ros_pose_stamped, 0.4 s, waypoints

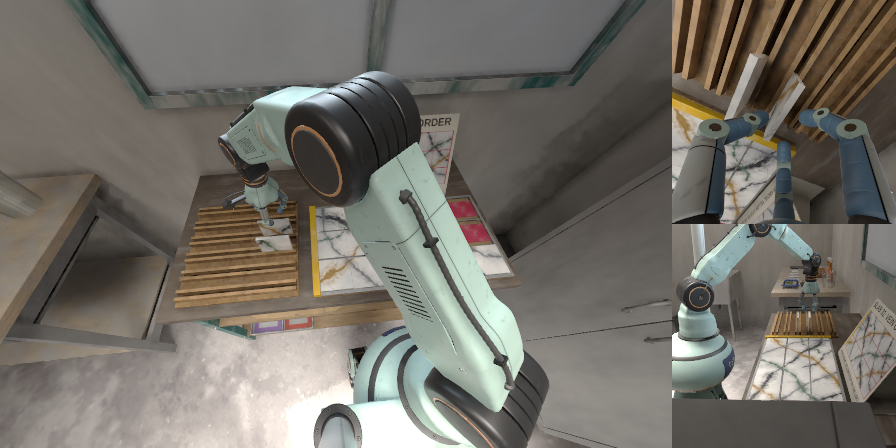R 454 363 143, 0 0 -100, 100 0 0, 41, tips 0 -28 147, 25 14 146, -25 14 146. Base. Head -6 57. Camera 37 203 710, 54 -5 -84, -10 -100 0
pose: {position: {x: 0.4541, y: 0.3631, z: 0.1429}, orientation: {x: -0.706, y: -0.708, z: 0.000, w: 0.002}}
gripper: {position: 0.0408}
thumb: {thumb_x: 0.0000, thumb_y: -0.0282, thumb_z: 0.1467}
index: {index_x: 0.0248, index_y: 0.0140, index_z: 0.1464}
middle: {middle_x: -0.0248, middle_y: 0.0140, middle_z: 0.1464}
base: {forward: 0.0000, left: 0.0000, turn_left: 0.000}
head: {pan: -0.099, tilt: 1.001}

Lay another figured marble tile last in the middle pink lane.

pose: {position: {x: 0.4544, y: 0.3629, z: 0.1062}, orientation: {x: -0.706, y: -0.708, z: -0.003, w: -0.001}}
gripper: {position: 0.0185}
thumb: {thumb_x: 0.0000, thumb_y: -0.0157, thumb_z: 0.1467}
index: {index_x: 0.0145, index_y: 0.0079, index_z: 0.1464}
middle: {middle_x: -0.0145, middle_y: 0.0084, middle_z: 0.1464}
head: {pan: -0.096, tilt: 1.001}
